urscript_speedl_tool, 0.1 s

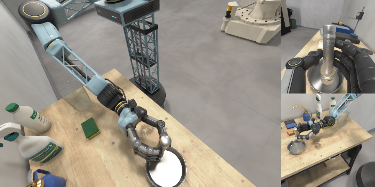R 6 424 131, 67 11 -74, -72 -12 -68, 21, tips 0 -23 176, 30 22 178, 0 22 178, -30 22 178. Camera 581, -10 76 64, 99 13 0

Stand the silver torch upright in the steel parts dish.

speedl(in_tool([-0.009, 0.018, 0.034, -0.25, 0.27, 0.23]), a=5)
rq_move(244)
set_thumb([0.000, 0.000, 0.000])
set_index([0.000, 0.000, 0.000])
set_middle([0.000, 0.000, 0.000])
set_ring([0.000, 0.000, 0.000])
